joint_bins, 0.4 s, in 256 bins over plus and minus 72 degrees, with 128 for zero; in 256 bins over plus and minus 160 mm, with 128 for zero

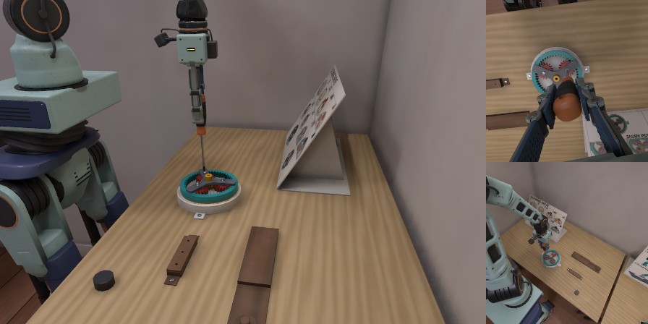R joints -50 16 -35 137 19 31 -10, 337 96 219, 0 0 -100, -16 99 0, 31. Torso joints 450. Base. Camera 600 -701 466, -17 89 -42, 98 19 -1

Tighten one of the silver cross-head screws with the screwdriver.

147 126 147 127 117 127 52 37 128 128 128 128
